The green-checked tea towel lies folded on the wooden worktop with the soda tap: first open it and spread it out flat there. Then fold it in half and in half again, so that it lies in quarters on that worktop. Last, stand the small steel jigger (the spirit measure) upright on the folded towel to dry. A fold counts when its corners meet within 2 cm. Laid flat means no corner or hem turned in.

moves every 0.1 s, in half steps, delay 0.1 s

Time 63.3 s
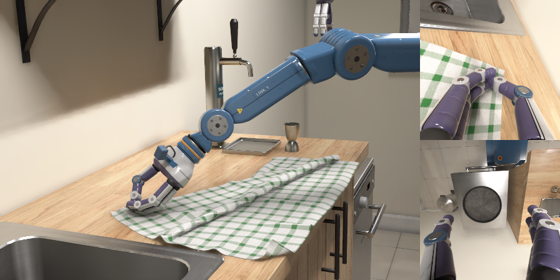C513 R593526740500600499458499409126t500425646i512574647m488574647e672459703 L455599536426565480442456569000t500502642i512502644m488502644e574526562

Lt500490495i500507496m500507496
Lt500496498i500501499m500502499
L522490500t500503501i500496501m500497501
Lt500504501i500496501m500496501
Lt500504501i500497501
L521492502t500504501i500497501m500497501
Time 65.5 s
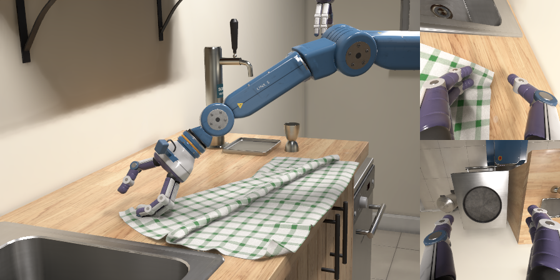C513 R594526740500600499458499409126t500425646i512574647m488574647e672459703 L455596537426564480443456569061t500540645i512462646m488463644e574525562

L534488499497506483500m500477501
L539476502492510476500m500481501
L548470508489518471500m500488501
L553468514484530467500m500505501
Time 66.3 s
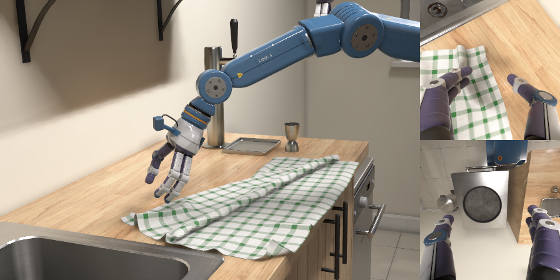C513 R593526740500600499458499409126t500425646i512574647m488574647e672459703 L468590542449585489462490592063t500539645i512461646m488458647e577514559

L561488517486552467500
L563490518489554466500
L559490516492550468500m500501500
L553490514495542475500
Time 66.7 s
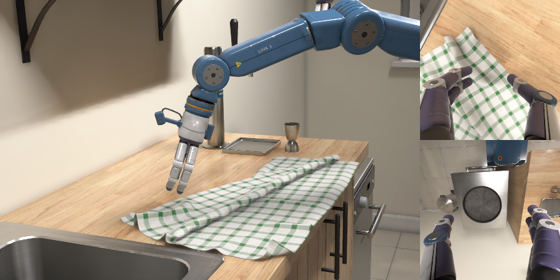C513 R593526740500600499458499409126t500425646i512574647m488574647e672459703 L477588546468595497500503600061t500539645i512461646m488461647e578512559

L542494509497528483500
L531494501498512492500
hold
hold
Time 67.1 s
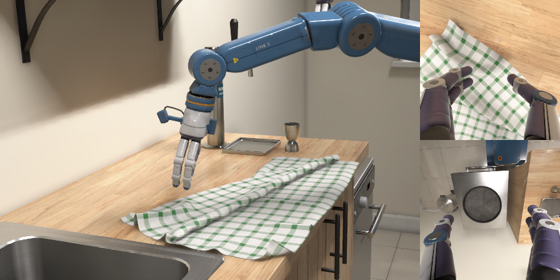C513 R593526740500600499458499409126t500425646i512574647m488574647e672459703 L481588548478597500518504598061t500540645i512461646m488462647e577513561

hold
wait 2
L518498498
hold
L518498498
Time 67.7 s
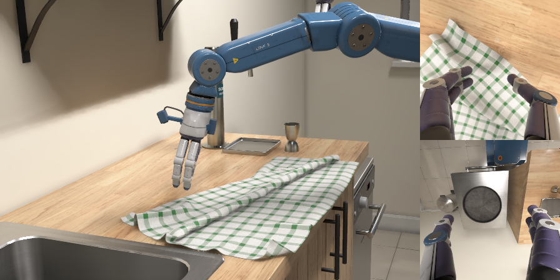C513 R593526740500600499458499409126t500425646i512574647m488574647e672459703 L481588548478597500518504598061t500540645i512461646m488462647e577514561

hold
L519496496498500499500
L519496496500498500500t500494500i500506500m500506500
L513498495499492504500t500488500i500512500m500512500
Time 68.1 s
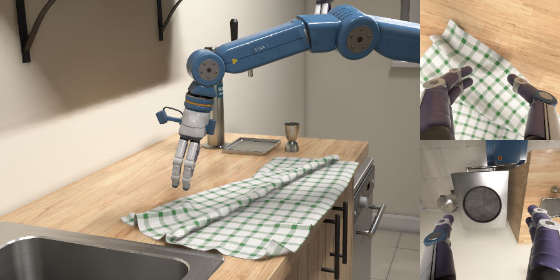C513 R593526740500600499458499409126t500425646i512574647m488574647e672459703 L481588548478598500518504598061t500540645i512462646m488462647e576515562

L508498488499484512500t500488500i500512500m500512500
L501498484499478516500t500488500i500512500m500512500
L497498479499476519500t500488500i500512500m500512500
L493500478498474521500t500497499i500502499m500503499
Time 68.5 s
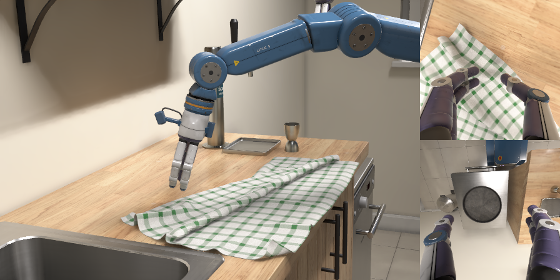C513 R593526740500600499458499409126t500425646i512574647m488574647e672459703 L478588546470595497506505600034t500526645i512475647m488475647e577514560

L490500479499474519500t500490497i500508498m500509498
L490500479499476519500t500498500i500502500m500502500
L490502479499480519500t500490497i500509498m500509498
L492508480490494518500t500500502i500502501m500501501
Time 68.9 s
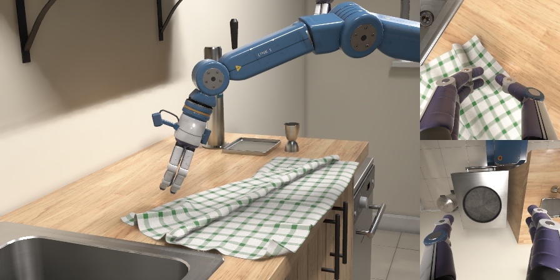C513 R593526740500600499458499409126t500425646i512574647m488574647e672459703 L472589542459591491489504599019t500518644i512481646m488482646e577514559

L492514483482508517500t500497499i500503499m500504499
L495522487477518513500t500491497i500507498m500508498
L498528492477522509500t500502501i500499501m500498501
L506528494484516506500
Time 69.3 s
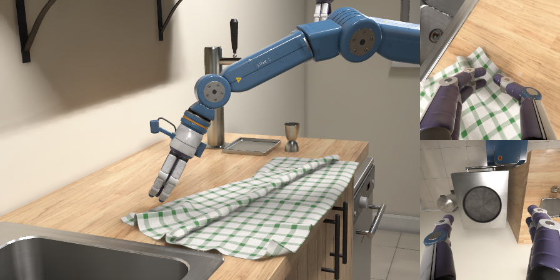C513 R593526740500600499458499409126t500425646i512574647m488574647e672459703 L467594539449585484495515599006t500511642i512487644m488488645e576516560

L512524496
L517518497
L518514498499500502500m500499500
hold
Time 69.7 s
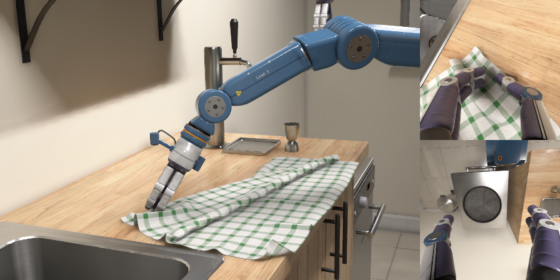C513 R593526740500600499458499409126t500425646i512574647m488574647e672459703 L466599538446583483500520598017t500517645i512484646m488483647e575520561

hold
Lt500502501
Lt500503501
L515500496
L510500499498500503500t500504502
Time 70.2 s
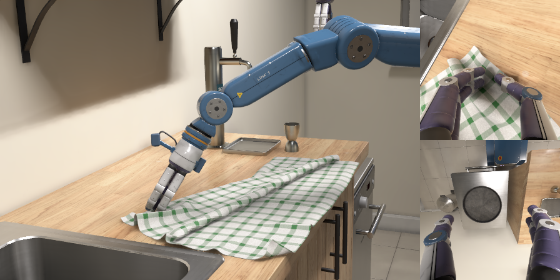C513 R593526740500600499458499409126t500425646i512574647m488574647e672459703 L466600539446582484501520598016t500516645i512483646m488483647e575520561

L501498506496500509500
L492498509495500514500
L488498511493500517500t500504502
L487500513494500520500t500504502
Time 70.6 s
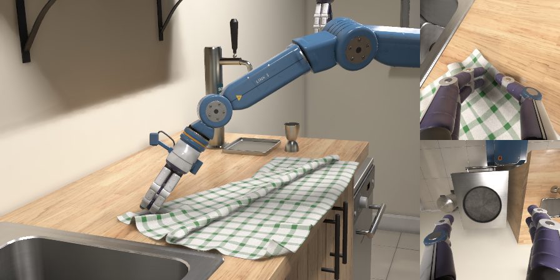C513 R593526740500600499458499409126t500425646i512574647m488574647e672459703 L462600540440578483500522598017t500517645i512483646m488483647e575521562

L487500515493502522500
L488500514494502523500t500504501
L490500515494502523500t500504501
L494500513494502520500
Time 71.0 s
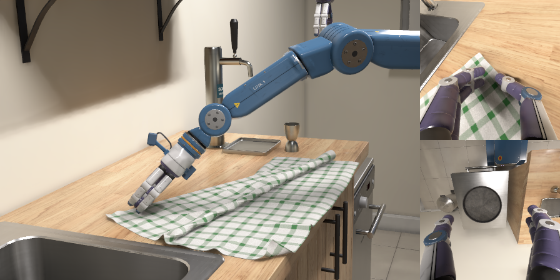C513 R594526740500600499458499409126t500425646i512574647m488574647e672459703 L455600544428567482499525597018t500518646i512483646m488483647e573524564

L500500514496502517500t500504501
L509500511498500511500
L519498508
hold
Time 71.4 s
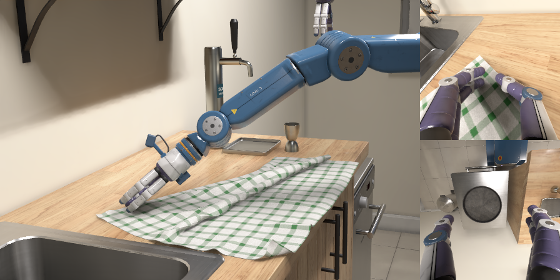C513 R593526740500600499458499409126t500425646i512574647m488574647e672459703 L451600546421559482498526596018t500518646i512483646m488483647e572528566

hold
L528488505498498499500t500509500i500494500m500494500
L532478507497494498500t500522500i500484500m500484500
L541466511501492491500t500520499
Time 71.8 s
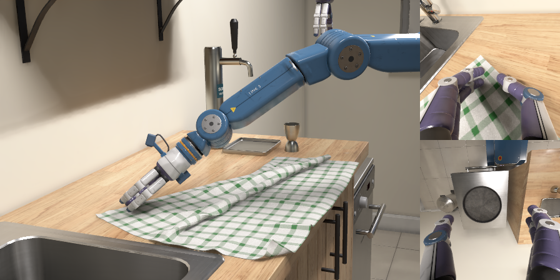C513 R593526740500600499458499409126t500425646i512574647m488574647e672459703 L452599545422560481497527596026t500523646i512481647m488480647e572527566

L555458515510488482500t500509499i500489500
L571462516518486469500t500499500
L579472519525488456500t500496500
L586486527523498448500
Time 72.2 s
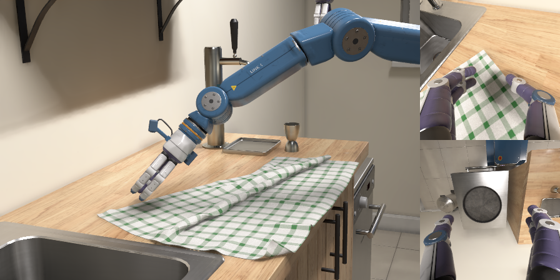C513 R593526740500600499458499409126t500425646i512574647m488574647e672459703 L459593548434573481493519598051t500536646i512468647m488467647e575517565

L585498528516510448500
L578512521507518457500
L568520517504522466500
L549526506501516481500
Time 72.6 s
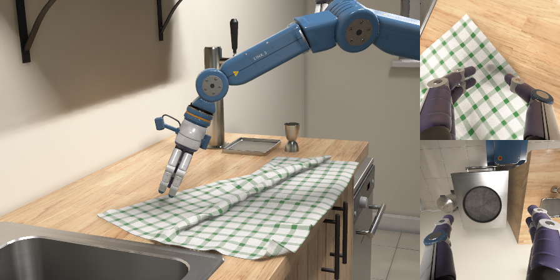C513 R593526740500600499458499409126t500425646i512574647m488574647e672459703 L473595554460591493506510599050t500534645i512467647m488467647e577511563

L530526498499508490500
L519522493
L515516496
L513512495
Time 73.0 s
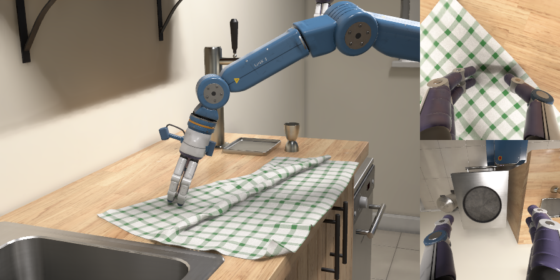C513 R593526740500600499458499409126t500425646i512574647m488574647e672459703 L477600556466594496513509599049t500533645i512467647m488467647e576513564

hold
Lt500502501
Lt500503501
hold
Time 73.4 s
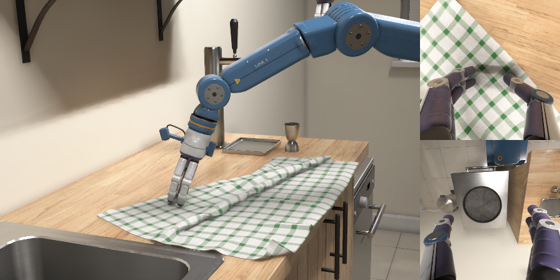C513 R594526740500600499458499409126t500425646i512574647m488574647e672459703 L477600556466594496513508599048t500532645i512467647m488467647e576514564

L504510491497502505500t500504502
L492508490497504512500
L479508488496504517500t500505502
L472508488495500521500
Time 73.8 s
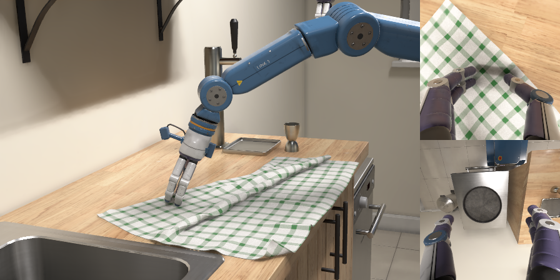C513 R594525740500600499458499409126t500425646i512574647m488574647e672459703 L475600556460592498515509598049t500534645i512467647m488467647e576514563

L468510490494494523500
L468510490496486524500
L470508487496484524500
L471508483495482525500
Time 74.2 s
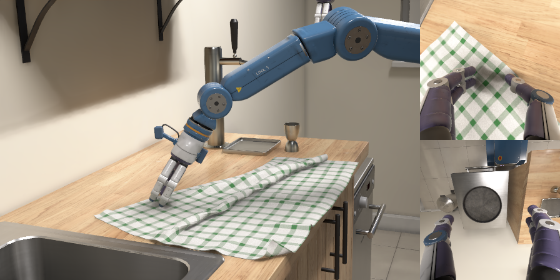C513 R594526740500600499458499409126t500425646i512574647m488574647e672459703 L466599555447584495509511599051t500535646i512467647m488467647e575516564

L473508479494480527500t500501501
L476508479493480529500
L478508478490482529500
L482508480489482531500t500499500
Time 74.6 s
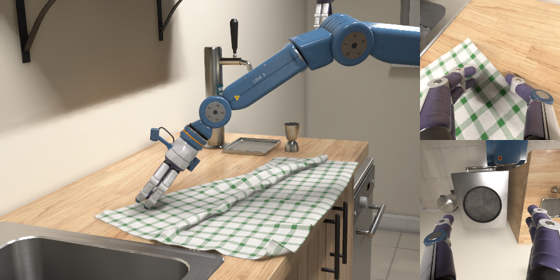C513 R594526740500600499458499409126t500425646i512574647m488574647e672459703 L458599552432572487495513599052t500536646i512467647m488467647e574519566

L488508485491484528500
L498508489491486520500
L507506493492490516500
hold
